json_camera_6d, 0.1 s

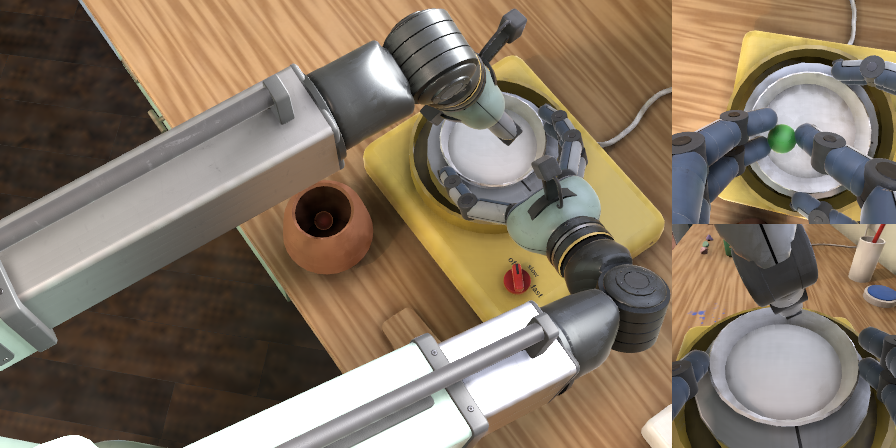R 172 -76 1106, -34 -61 71, 88 -47 2, 103, tips 0 -61 145, 12 59 147, -12 60 146. L 148 -120 1084, 30 6 95, 67 70 -25, 14, tips 0 16 145, 12 -13 145, -12 -16 147. Camera 1110, -9 -40 -91
{"right": {"position": [0.172, -0.076, 1.106], "rotation": [-0.320, -0.634, -0.704, 0.883, -0.469, 0.022], "gripper": 0.103, "thumb": [0.000, -0.061, 0.145], "index": [0.012, 0.059, 0.147], "middle": [-0.012, 0.060, 0.146]}, "left": {"position": [0.148, -0.120, 1.084], "rotation": [0.680, -0.712, -0.173, 0.668, 0.700, -0.253], "gripper": 0.014, "thumb": [0.000, 0.016, 0.145], "index": [0.012, -0.013, 0.145], "middle": [-0.012, -0.016, 0.147]}}

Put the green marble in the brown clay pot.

{"right": {"position": [0.172, -0.076, 1.107], "rotation": [-0.321, -0.635, -0.703, 0.883, -0.468, 0.020], "gripper": 0.101, "thumb": [0.000, -0.060, 0.146], "index": [0.012, 0.059, 0.147], "middle": [-0.012, 0.059, 0.147]}, "left": {"position": [0.137, -0.114, 1.082], "rotation": [0.675, -0.714, -0.187, 0.672, 0.699, -0.243], "gripper": 0.000, "thumb": [0.000, 0.013, 0.144], "index": [0.012, -0.013, 0.146], "middle": [-0.012, -0.013, 0.145]}}
